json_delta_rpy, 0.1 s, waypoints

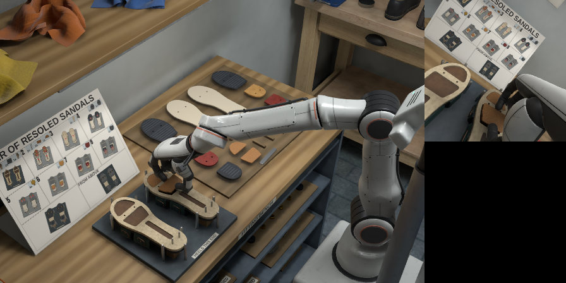R 588 235 898, -1 0 -100, 100 -1 -1, 20, tips 24 38 155, 24 94 157, 9 64 89, -14 61 79, -31 59 72. Base. Camera -232 1146 2130, 45 -61 -66, -79 -61 2

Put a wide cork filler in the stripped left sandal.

{"arm": {"position": {"x": -0.5, "y": 0.3, "z": -1.9}, "grip": 0.03, "thumb": {"thumb_x": 0.3, "thumb_y": 7.6, "thumb_z": -2.4}, "index": {"index_x": 1.1, "index_y": -8.0, "index_z": -3.3}, "middle": {"middle_x": 0.0, "middle_y": 0.1, "middle_z": 0.0}, "ring": {"ring_x": -0.2, "ring_y": 0.4, "ring_z": -0.3}, "little": {"little_x": 0.8, "little_y": -0.6, "little_z": 0.9}}, "base": {"forward": -0.2, "left": -0.1, "turn_left": 0.0}}
